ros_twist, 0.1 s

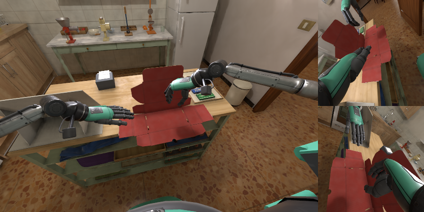R 463 -187 1013, 6 8 -100, 57 82 10, 30, tips 15 24 125, 21 70 125, 4 69 125, -12 69 121, -27 72 109. L 428 102 951, 1 -4 -100, -31 95 -4, 29, tips 55 -104 74, 27 -143 97, 4 -153 102, -17 -144 98, -40 -123 85. Base. Head -14 44. Camera 98 -15 1396, 67 -18 -72, -25 -97 1

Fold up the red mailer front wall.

right_twist: {linear: {x: 0.000, y: 0.000, z: 0.000}, angular: {x: 0.00, y: 0.00, z: 0.00}}
right_gripper: {position: 0.030}
right_thumb: {thumb_x: 0.000, thumb_y: 0.000, thumb_z: 0.000}
right_index: {index_x: 0.000, index_y: 0.000, index_z: 0.000}
right_middle: {middle_x: 0.000, middle_y: 0.000, middle_z: 0.000}
right_ring: {ring_x: 0.000, ring_y: 0.000, ring_z: 0.000}
right_little: {little_x: 0.000, little_y: 0.000, little_z: 0.000}
left_twist: {linear: {x: 0.000, y: 0.000, z: 0.000}, angular: {x: 0.00, y: 0.00, z: 0.00}}
left_gripper: {position: 0.029}
left_thumb: {thumb_x: 0.000, thumb_y: 0.000, thumb_z: 0.000}
left_index: {index_x: 0.000, index_y: 0.000, index_z: 0.000}
left_middle: {middle_x: 0.000, middle_y: 0.000, middle_z: 0.000}
left_ring: {ring_x: 0.000, ring_y: 0.000, ring_z: 0.000}
left_little: {little_x: 0.000, little_y: 0.000, little_z: 0.000}
cmd_vel: {linear: {x: -0.010, y: -0.145}, angular: {z: 0.00}}
head: {pan: 0.00, tilt: 0.00}
